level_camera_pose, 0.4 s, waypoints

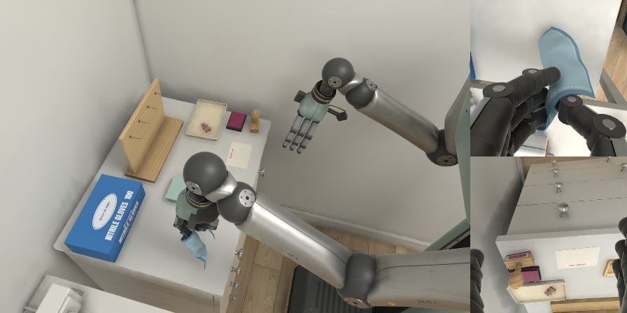R 218 788 683, -24 97 7, -26 0 -97, 126, tips 0 -75 145, 23 74 147, 0 74 147, -23 74 147. L -65 740 337, -13 99 3, 96 14 -25, 0, tips 0 9 146, 23 1 146, 0 -7 149, -23 -1 146. Camera 1714, 3 81 59, 100 -4 0
R554697421476597507474500403126t500500500i500500500m500500500r500500500 L484685334487599503596514475000t500500500i500500500m500500500r500500500

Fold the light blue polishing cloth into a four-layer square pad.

L469683339t500494498m500508497
